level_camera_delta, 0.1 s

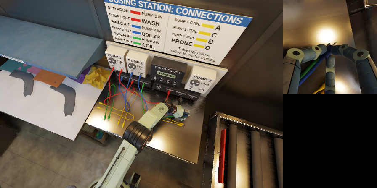R 320 976 350, 74 67 -1, 32 -37 -87, 12, tips 0 -16 146, 10 5 144, -14 8 146. Base. Camera 1909, -2 88 48, 100 2 0

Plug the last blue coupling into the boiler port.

R499504500500500488498t500501500i499499500m501499500
